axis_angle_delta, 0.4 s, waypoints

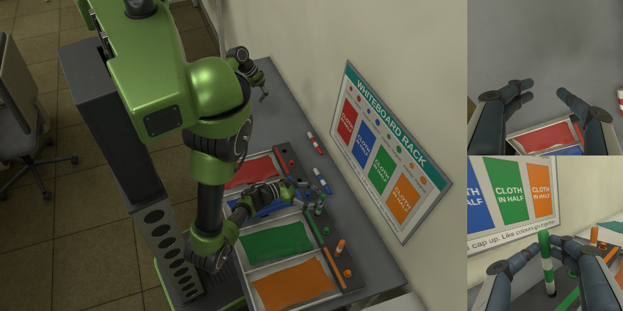R 418 -236 149, 70 -71 -1, -71 -70 -4, 12, tips 0 -15 145, 12 13 146, -12 14 146. L 486 338 137, 0 0 -100, 76 -65 0, 35, tips 0 27 146, 12 -26 147, -12 -25 146. Base. Camera -95 -694 1227, 25 57 -78, 88 -46 -6

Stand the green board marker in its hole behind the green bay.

right position: -0.1 0.0 -0.5; rotation: 0.96 0.29 0.03 0.1; gripper: 0.0; thumb: 0.0 0.8 -0.3; index: 0.0 -0.8 -0.3; middle: 0.0 -0.8 -0.3
left position: 0.0 0.0 0.0; rotation: -0.83 0.06 -0.55 0.1; gripper: 3.5; thumb: 0.0 0.0 0.0; index: 0.0 0.0 0.0; middle: 0.0 0.0 0.0
base: 0.0 0.0 0.0
